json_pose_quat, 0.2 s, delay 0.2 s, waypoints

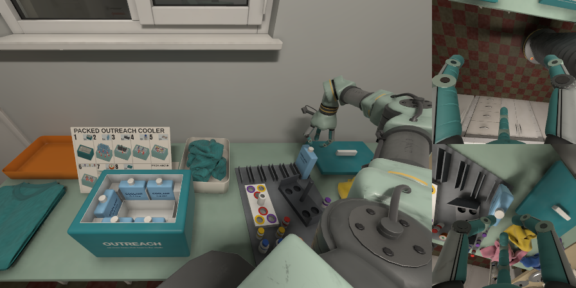R 299 -765 213, -5 -7 -100, -55 -83 8, 33, tips 0 -24 147, 21 12 147, -21 12 146. L 411 464 542, 0 0 -100, 0 -100 0, 142, tips 0 82 147, 71 -41 147, -71 -41 147. Base. Head -38 41. Camera 90 -54 730, 59 -46 -66, -62 -79 0
{"right": {"position": [0.299, -0.765, 0.213], "rotation": [0.040, 0.956, -0.289, -0.012], "gripper": 0.033, "thumb": [0.000, -0.024, 0.147], "index": [0.021, 0.012, 0.147], "middle": [-0.021, 0.012, 0.146]}, "left": {"position": [0.411, 0.464, 0.542], "rotation": [0.000, -1.000, 0.000, 0.001], "gripper": 0.142, "thumb": [0.000, 0.082, 0.147], "index": [0.071, -0.041, 0.147], "middle": [-0.071, -0.041, 0.147]}, "base": [0.000, 0.000, 0.000], "head": [-0.665, 0.720]}

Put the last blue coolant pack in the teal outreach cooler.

{"right": {"position": [0.300, -0.763, 0.212], "rotation": [0.041, 0.956, -0.290, -0.013], "gripper": 0.032, "thumb": [0.000, -0.025, 0.147], "middle": [-0.021, 0.012, 0.147]}, "left": {"rotation": [-0.001, -1.000, 0.000, 0.000]}, "head": [-0.662, 0.720]}
